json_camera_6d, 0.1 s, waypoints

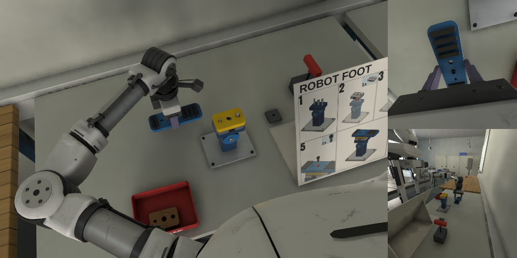R -63 -38 864, 8 50 86, 29 82 -50, 56. Base. Camera 785, -8 -50 -86
{"arm": {"position": [-0.063, -0.038, 0.864], "rotation": [0.955, -0.285, 0.081, 0.286, 0.818, -0.500], "gripper": 0.056}, "base": [0.000, 0.000, 0.000]}

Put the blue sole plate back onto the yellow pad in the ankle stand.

{"arm": {"position": [-0.049, -0.050, 0.837], "rotation": [0.955, -0.285, 0.081, 0.287, 0.819, -0.497], "gripper": 0.046}, "base": [0.000, 0.000, 0.000]}
